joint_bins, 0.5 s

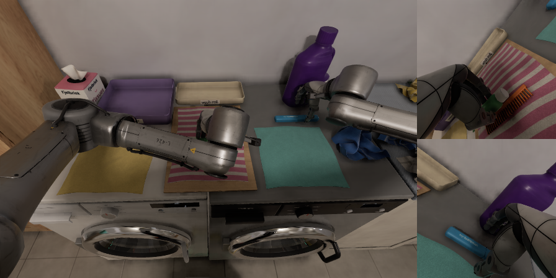R joints 47 70 -58 112 38 -57 64, 689 -342 73, 10 0 -99, 99 2 10, 71, tips 12 7 134, 24 94 135, 7 95 135, -11 94 131. L joints 68 25 -82 121 30 -116 97, 553 4 65, 9 29 -95, -99 -3 -10, 21, tips 15 -29 134, 25 -65 136, 7 -66 135, -12 -60 131. Torso joints 706. Base. Head 0 49. Camera 134 -2 551, 66 0 -75, 0 -100 0

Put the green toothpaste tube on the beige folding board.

123 118 125 114 120 137 126 129 129 134 128 128 122 128 128 122 128 128 121 128 139 122 113 119 137 138 144 14 128 128 128 128 128 128 128 128 128 128 128 128 128 128 128 128 128 128
